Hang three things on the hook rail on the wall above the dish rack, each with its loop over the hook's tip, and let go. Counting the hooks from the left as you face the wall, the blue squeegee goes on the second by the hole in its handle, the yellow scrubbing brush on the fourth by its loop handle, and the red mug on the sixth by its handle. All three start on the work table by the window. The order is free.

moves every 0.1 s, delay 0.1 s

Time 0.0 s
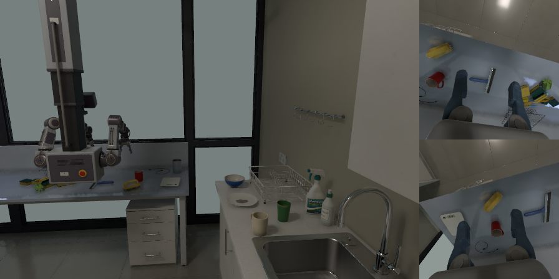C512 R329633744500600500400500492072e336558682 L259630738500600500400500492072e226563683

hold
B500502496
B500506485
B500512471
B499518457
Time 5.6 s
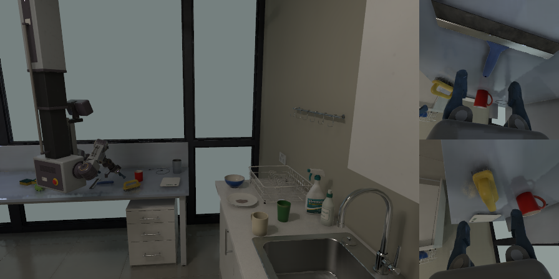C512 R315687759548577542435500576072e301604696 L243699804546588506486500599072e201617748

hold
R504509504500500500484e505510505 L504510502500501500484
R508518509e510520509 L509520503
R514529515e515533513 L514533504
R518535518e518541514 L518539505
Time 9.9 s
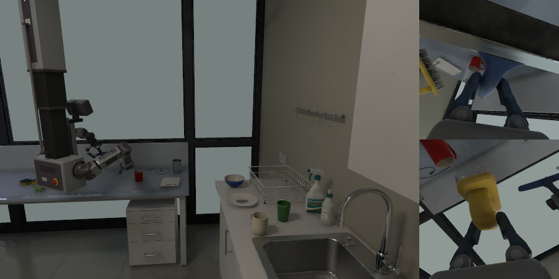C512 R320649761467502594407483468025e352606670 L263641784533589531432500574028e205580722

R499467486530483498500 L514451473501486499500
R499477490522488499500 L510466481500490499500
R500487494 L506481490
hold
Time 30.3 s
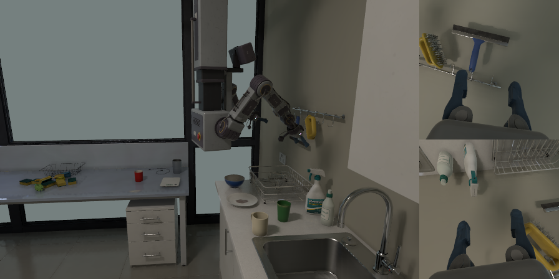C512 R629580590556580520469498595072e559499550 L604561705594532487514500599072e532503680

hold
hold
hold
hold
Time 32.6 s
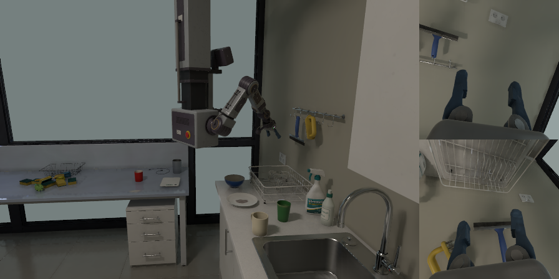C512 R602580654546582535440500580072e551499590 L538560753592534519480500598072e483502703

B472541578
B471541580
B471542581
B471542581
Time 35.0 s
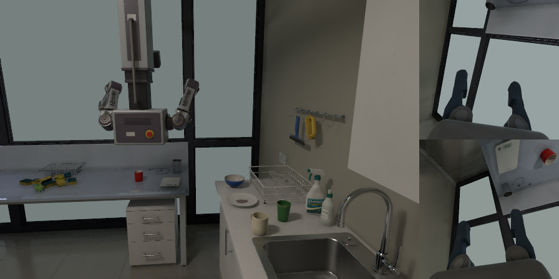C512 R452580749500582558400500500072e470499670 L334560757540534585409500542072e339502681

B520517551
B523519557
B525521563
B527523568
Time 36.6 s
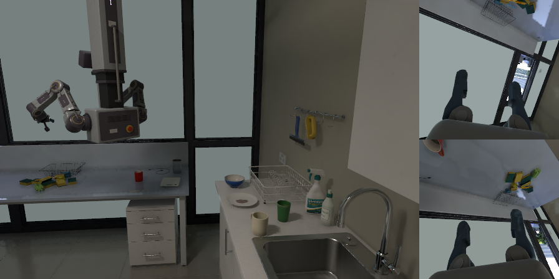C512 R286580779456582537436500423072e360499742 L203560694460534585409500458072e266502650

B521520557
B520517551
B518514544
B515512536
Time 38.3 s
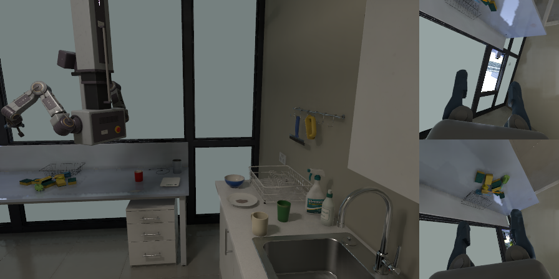C512 R239583760448582524458500409072e316501742 L181564656440534572423500436072e251504627

R500532500e497528501 L500532500e497529499
R500530500e499528501 L500530500e498528499
R500529500e499528500 L500529500e499528500
R500527500e501527500 L500527500e500527500
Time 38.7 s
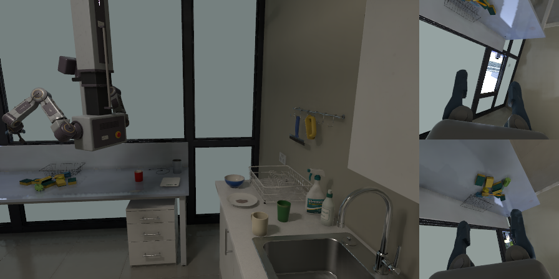C512 R239594760448582524458500409072e315510742 L181574656440534572423500436072e250514627

R500527500e500527500 L500527500e500527500
R500526500e501526500 L500526500e501526500
R500526500e501526500 L500526500e501526500
R500525500e501526500 L500525500e501526500
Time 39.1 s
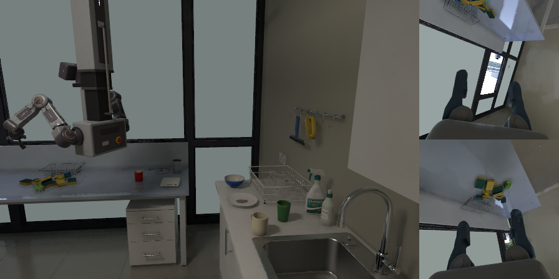C512 R239603760448582524458500409072e315519742 L181583656440534572423500436072e250523627

R500522500e503525499 L500522500e503525501
R500515500e504520498 L500515500e504519501
hold
hold
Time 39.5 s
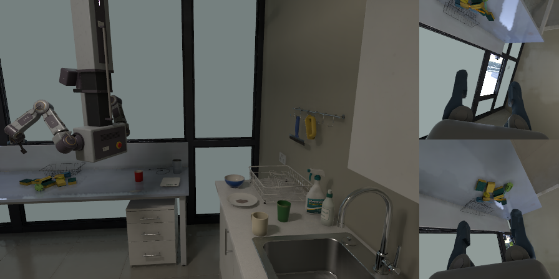C512 R239610760448582524458500409072e316528742 L181590656440534572423500436072e251531627

hold
hold
R511507506499501499500
R523514514498502498500
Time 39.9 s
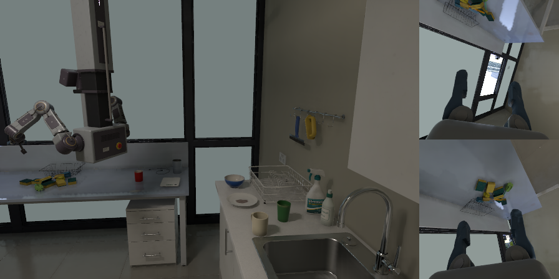C512 R239610760448582524458500409072e316529742 L181590656440534572423500436072e252532627

R540523524496503496500
R552530531495503494500
R559536535494504493500
R562539537493505492500
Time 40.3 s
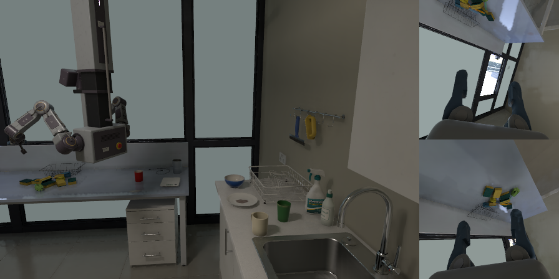C512 R252617768452585522455498411072e322530748 L181590656440534572423500436072e252532627

R563540537493505492500
R563542536493506491500
R562543535493506491500
R562544535494506491500e506514514
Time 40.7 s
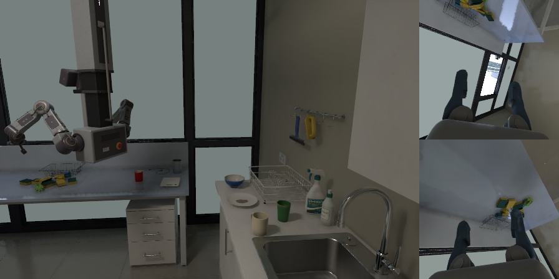C512 R273631780461591517449495414072e333536757 L181590656440534572423500436072e251532627

R561545535494506491500e489511510
R560546536494507490500e484515513
R559546536494507490500
R559548535494507489500
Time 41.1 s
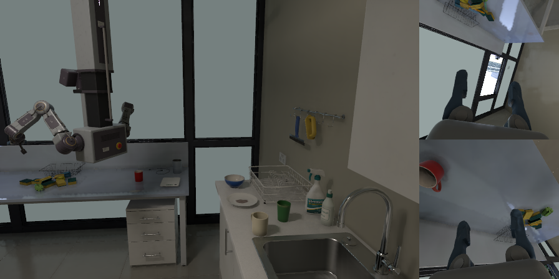C512 R293647792472595512442494418072e333541762 L181590656440534572423500436072e251532627

R558551533494507489500
R556554531493508488500
R553556530493509488500
R550557528494509487500
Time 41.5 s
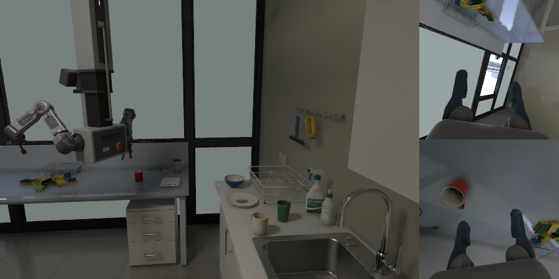C512 R313664803486599506435495424072e333554771 L181590656440534572423500436072e251532627

R542550524495508489500
R532540518497507491500
R519524511498505494500
hold
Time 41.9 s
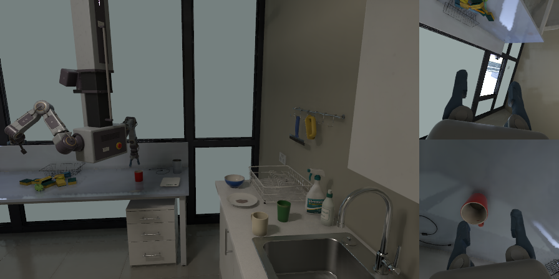C512 R326680811498600500429499430072e333572777 L181590656440534572423500436072e251532627

hold
R499501500
hold
hold
R496510505500500500470
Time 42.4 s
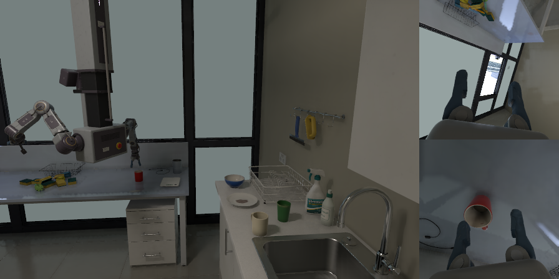C512 R328682811500600500428500431072e332575777 L181590656440534572423500436072e251532627

R492520510
R489534513
R488542514501501500500
R492545510
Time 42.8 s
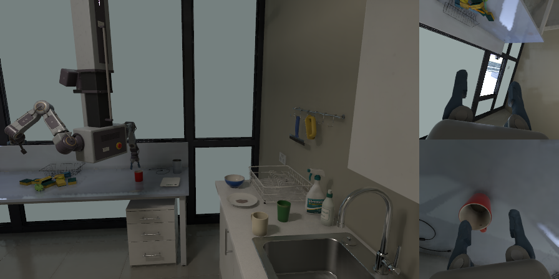C512 R325689815501600499428500431062e330582778 L181590656440534572423500436072e251532627

R496542505
R499533501
R500522500
R500512500
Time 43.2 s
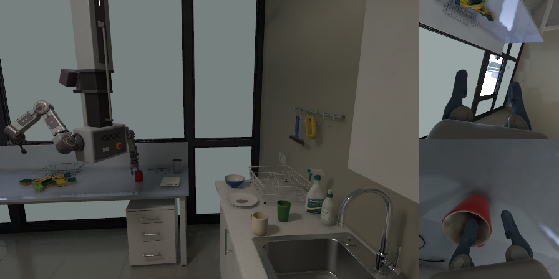C512 R323702816501600500427500432042e327599775 L181590656440534572423500436072e251532627

hold
hold
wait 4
R501500501
hold
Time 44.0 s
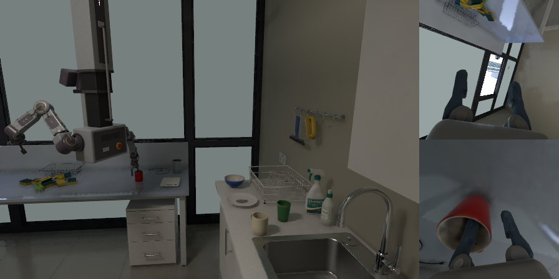C512 R323705816500600500427500432042e327603775 L181590656440534572423500436072e251532627

hold
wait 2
R500500500500500500460
R500500500500500500460
R500500500500500500460
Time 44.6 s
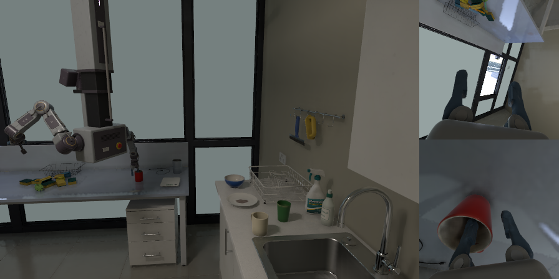C512 R324705817500600500427500432042e327603774 L181590656440534572423500436072e251532627

R500500500500500500462
hold
hold
hold
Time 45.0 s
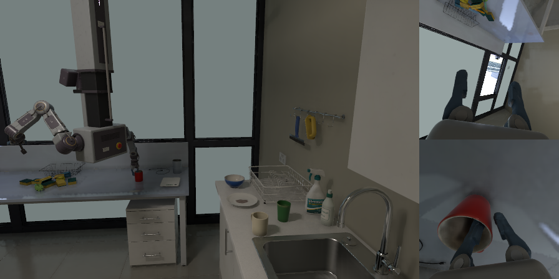C512 R324705817500600500427500432013e327603774 L181590656440534572423500436072e251532627

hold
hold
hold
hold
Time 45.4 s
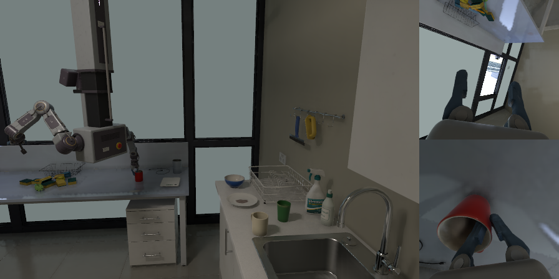C512 R324705817500600500427500432003e327603774 L181590656440534572423500436072e251532627

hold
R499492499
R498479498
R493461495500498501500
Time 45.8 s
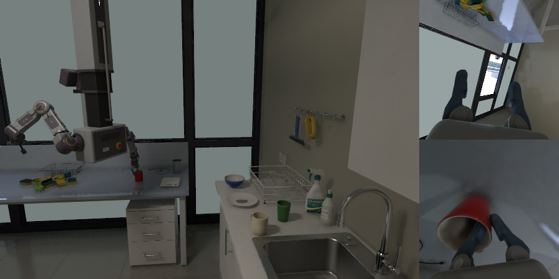C512 R324704816500600500427500432003e327602775 L181590656440534572423500436072e251532627

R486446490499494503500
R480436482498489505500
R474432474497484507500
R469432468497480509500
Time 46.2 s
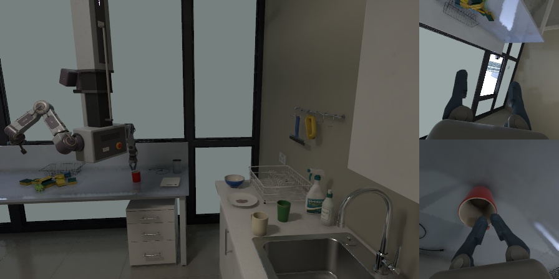C512 R319688814497600501431498427006e328583777 L181590656440534572423500436072e251532627

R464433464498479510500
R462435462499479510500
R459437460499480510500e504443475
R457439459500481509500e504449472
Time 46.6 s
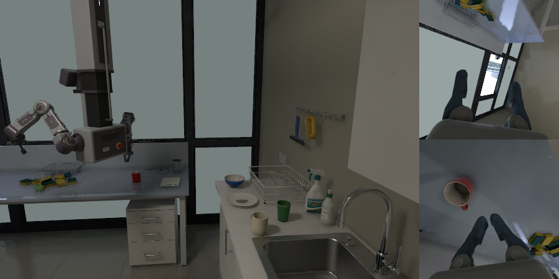C512 R308666802486599497450491414005e330559773 L181590656440534572423500436072e251532627

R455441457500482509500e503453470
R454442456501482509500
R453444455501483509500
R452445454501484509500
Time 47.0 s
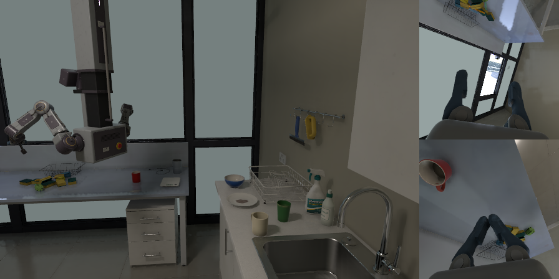C512 R293646789477597495471488405000e330543763 L181590656440534572423500436072e251532627

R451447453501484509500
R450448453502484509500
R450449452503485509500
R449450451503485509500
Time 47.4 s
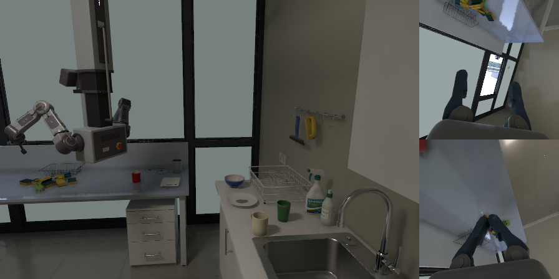C512 R277628773468594492490488401000e331532752 L181590656440534572423500436072e251532627

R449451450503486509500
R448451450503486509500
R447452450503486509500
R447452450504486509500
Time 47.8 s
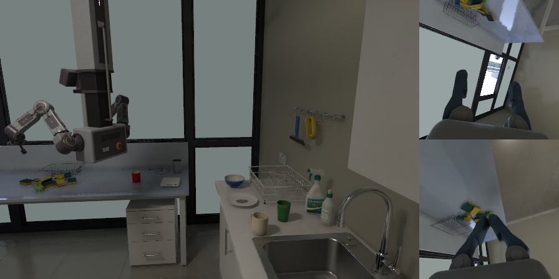C512 R260611757460591490507492401000e329526742 L181590656440534572423500436072e251532627

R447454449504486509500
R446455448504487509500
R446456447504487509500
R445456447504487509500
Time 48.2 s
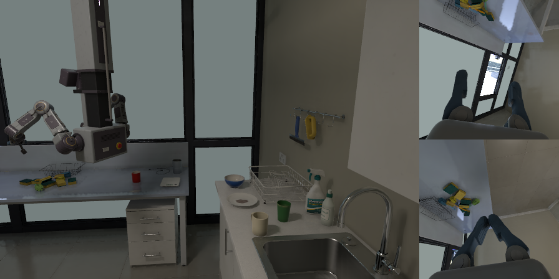C512 R242596741453588488523499403000e324523734 L181590656440534572423500436072e251532627

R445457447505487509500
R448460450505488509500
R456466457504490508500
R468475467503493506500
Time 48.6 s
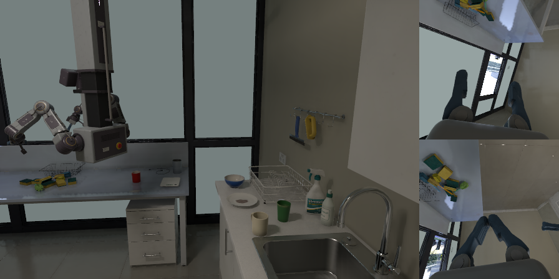C512 R224581724447584486536507407000e315523726 L181590656440534572423500436072e251532627

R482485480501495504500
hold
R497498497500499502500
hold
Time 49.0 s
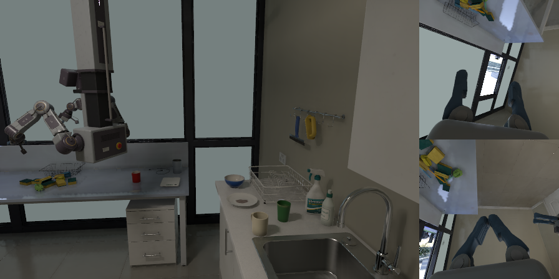C512 R216575716444582485542511410000e310524723 L181590656440534572423500436072e251532627

hold
R509506508499502499540
R519513517498503497540
R534523529497506495540
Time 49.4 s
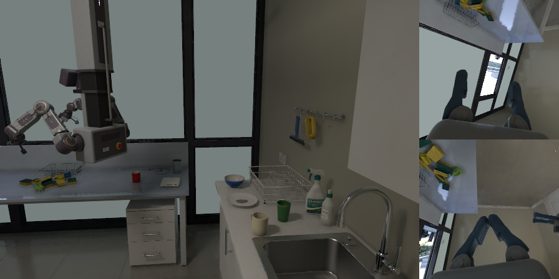C512 R216575716444581485541512410000e310524723 L181590656440534572423500436072e251532627

R545531537496508493540
R552536543496510492540e531497523
R554539545496510492540
R555540545496511491540e533506536
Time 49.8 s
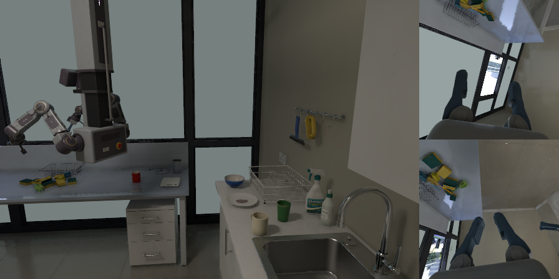C512 R229584728447584486534506406022e319522728 L181590656440534572423500436072e251532627

R555541545496511491540e535516551
R555542544496511490532e538527562
R555543544496511490500e538538565
R555544544496512490500e538547562
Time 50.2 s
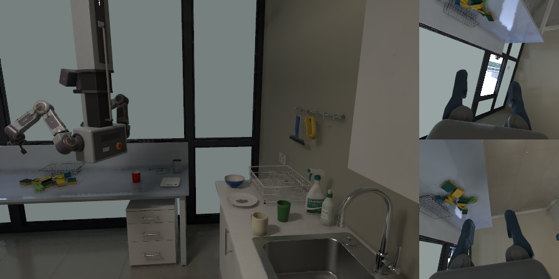C512 R247598743453588488522498402058e331527744 L181590656440534572423500436072e251532627

R554545544497513490500e537556557
R554546544497513490500e535565550
R553547543497513490500e534573543
R553548543498514489500e531580535
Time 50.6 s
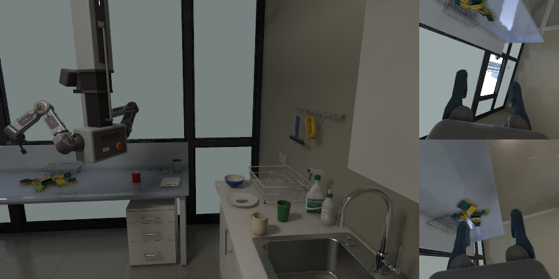C512 R265612758460591489508491401072e345545764 L181590656440534572423500436072e251532627

R552549542498515489500e527583525
R552550541498515489500
R541540532499512490500
R525526518
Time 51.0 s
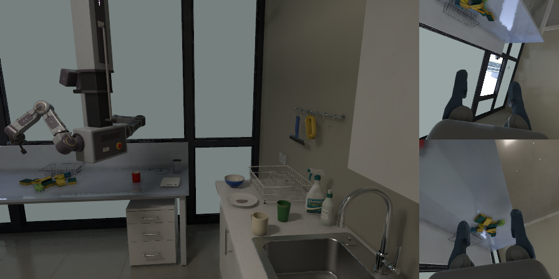C512 R282628772468594491491488401072e355573774 L181590656440534572423500436072e251532627

hold
hold
R502501501500501499500
R501500501
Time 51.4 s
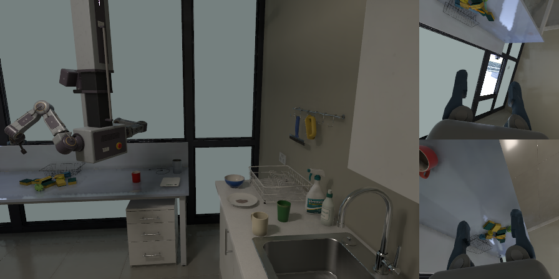C512 R289634776473596493484488402072e357581774 L181590656440534572423500436072e252532627

hold
hold
R500501500
R499506500499502499500
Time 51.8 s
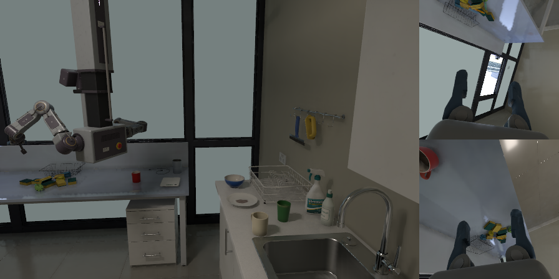C512 R289634777474596493484488402072e357581774 L181590656440534572423500436072e251532627

R498515501496506498500
R499527503494510496500
R501540506492515494500
R507553511492520493500e485482502
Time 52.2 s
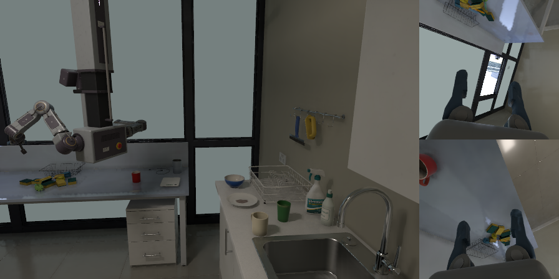C512 R288640777476597490476484404072e356579774 L181590656440534572423500436072e252532627

R516563518493524492500e479479502
R528568525496526491500e473482503
R540568533499525490500e467485503
R550562539503522490500e462490503
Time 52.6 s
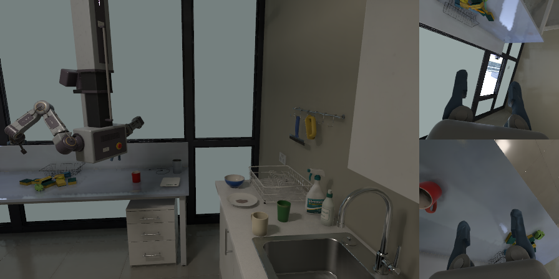C512 R294661783483598487450481416072e349572775 L181590656440534572423500436072e252532627

R556552543506518490500e458495502
R557539544508513491500e457497500
R553526540508507493500e458502499
R544516534506502494500e460507498
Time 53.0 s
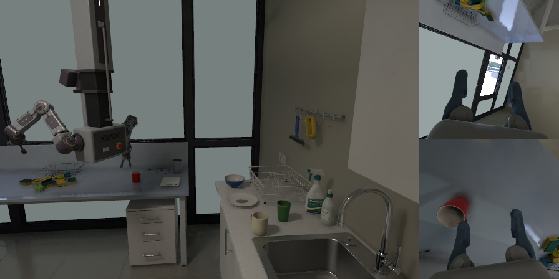C512 R312679797493600495432492427072e335569776 L181590656440534572423500436072e251532627

R534508526504499495500e465509497
R524503519503497496500e472510497
R515501512502497497500e479508497
R508500506501498498500
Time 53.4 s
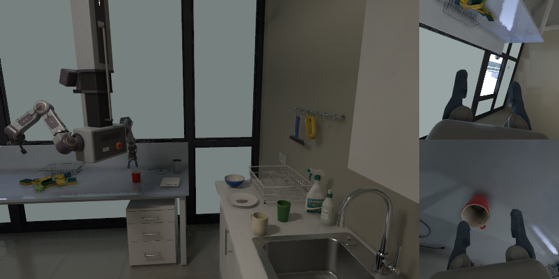C512 R323682805499600500433499426072e323572776 L181590656440534572423500436072e251532627

hold
R501500501
hold
hold
hold
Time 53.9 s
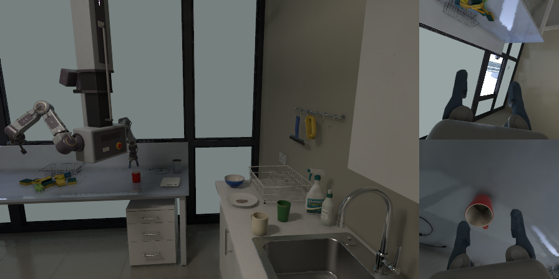C512 R324682806500600500433500425072e320573775 L181590656440534572423500436072e251532627

R496509503500500500470
R491520507
R487534510
R485543510500501500500
R489545507
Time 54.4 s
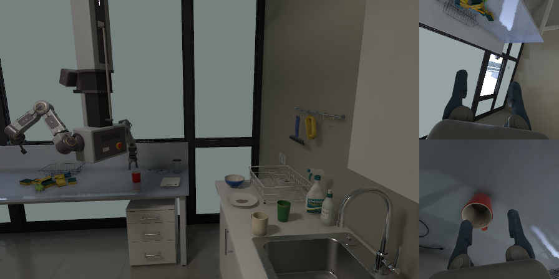C512 R322687808500600500434500425058e320580776 L181590656440534572423500436072e251532627

R494542503
R498532501
R500521500
R500511501
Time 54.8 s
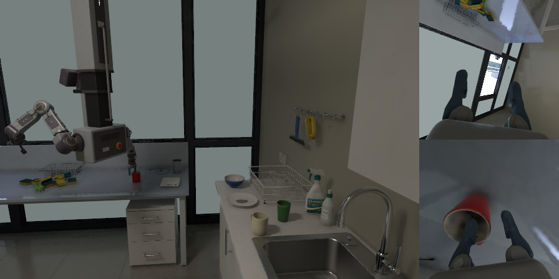C512 R319702810501600499433500426042e320596775 L181590656440534572423500436072e251532627

hold
hold
hold
hold
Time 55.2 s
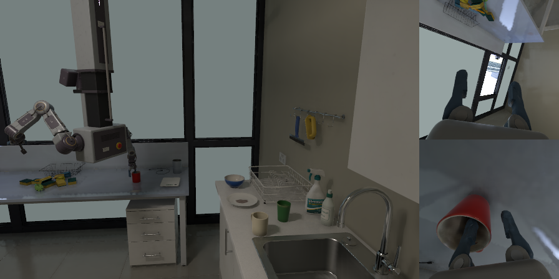C512 R319704810500600500433500426042e320599774 L181590656440534572423500436072e251532627

R500500500500500500460
R500500500500500500460
R500500500500500500460
hold
hold
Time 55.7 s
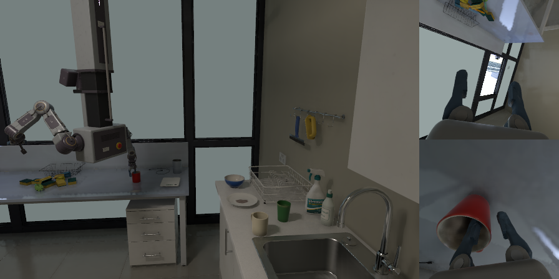C512 R319704810500600500433500426024e320599774 L181590656440534572423500436072e251532627

hold
hold
hold
hold
